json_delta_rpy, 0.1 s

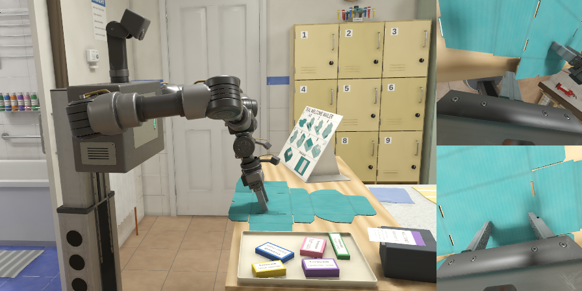R 534 6 17, 32 2 -95, 6 -100 0, 79. L 446 204 49, 3 -49 -87, 5 -87 49, 0. Base. Camera 644 -1244 472, -20 96 -20, 98 20 -3

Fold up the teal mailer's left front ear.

{"left": {"position": {"x": 0.8, "y": -14.5, "z": 1.3}, "rotation": {"roll": -0.8, "pitch": -0.1, "yaw": 0.0}}}
